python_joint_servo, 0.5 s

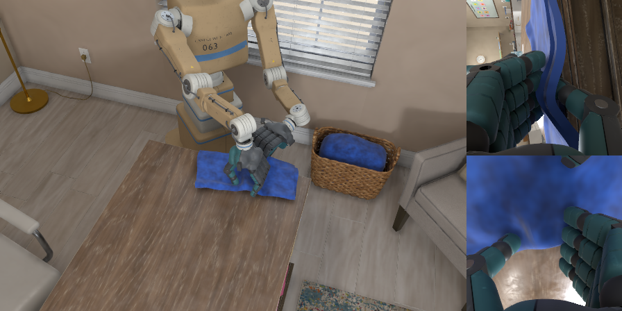R joints 76 15 32 16 -93 -37, 780 -205 817, 16 1 -99, 70 70 12, 59, tips 0 -49 180, 43 37 184, 14 37 184, -14 37 184, -43 37 184. L joints 41 0 69 71 -67 -69, 674 -107 815, 27 -93 -25, -7 24 -97, 2, tips 0 20 180, 43 -9 184, 14 -9 184, -14 -9 184, -43 -9 184. Torso joints 367. Camera 1728 -750 2145, -61 31 -73, 45 89 0
right.servo_j([1.335, 0.260, 0.559, 0.279, -1.628, -0.654])
right.gripper.move(0.059)
right.move_thumb(0.000, -0.049, 0.180)
right.move_index(0.043, 0.037, 0.184)
right.move_middle(0.014, 0.037, 0.184)
right.move_ring(-0.014, 0.037, 0.184)
right.move_little(-0.043, 0.037, 0.184)
left.servo_j([0.718, -0.003, 1.197, 1.243, -1.168, -1.206])
left.gripper.move(0.002)
left.move_thumb(0.000, 0.020, 0.180)
left.move_index(0.043, -0.009, 0.184)
left.move_middle(0.014, -0.009, 0.184)
left.move_ring(-0.014, -0.009, 0.184)
left.move_little(-0.043, -0.009, 0.184)
torso.move(0.367)

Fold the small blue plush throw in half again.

right.servo_j([1.307, 0.269, 0.594, 0.313, -1.620, -0.657])
right.gripper.move(0.044)
right.move_thumb(0.000, -0.042, 0.180)
right.move_index(0.043, 0.027, 0.184)
right.move_middle(0.014, 0.027, 0.184)
right.move_ring(-0.014, 0.027, 0.184)
right.move_little(-0.043, 0.027, 0.184)
left.servo_j([0.722, -0.001, 1.209, 1.240, -1.174, -1.190])
left.gripper.move(0.000)
left.move_thumb(0.000, 0.006, 0.175)
left.move_index(0.043, -0.002, 0.181)
left.move_middle(0.014, -0.002, 0.181)
left.move_ring(-0.014, -0.002, 0.181)
left.move_little(-0.043, -0.002, 0.181)
